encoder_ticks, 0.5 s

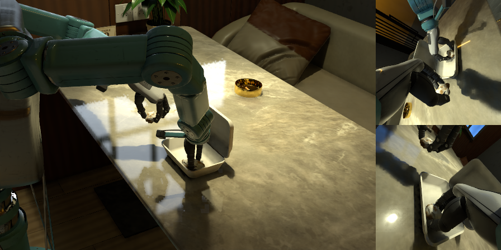R joints -60 140 25 101 34 2 63, 515 -228 22, 0 0 -100, 64 77 0, 29, tips 14 16 124, 21 60 125, 4 61 125. L joints 77 9 -84 106 32 -80 40, 470 -76 102, 20 17 -97, -65 76 0, 24, tips 15 -17 124, 21 -56 125, 4 -56 125. Torso joints 230. Camera -55 -1133 766, 45 74 -50, 86 -50 3
1362,3646,2332,3192,2435,2069,2769,29,14,16,124,21,60,125,4,61,125,2922,2149,1095,3250,2412,1139,2500,24,15,-17,124,21,-56,125,4,-56,125,230

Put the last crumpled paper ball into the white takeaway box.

1367,3656,2320,3191,2637,2076,2576,28,14,15,124,21,61,125,4,62,125,2921,2149,1094,3248,2411,1140,2500,9,14,-26,123,21,-51,124,4,-52,123,230
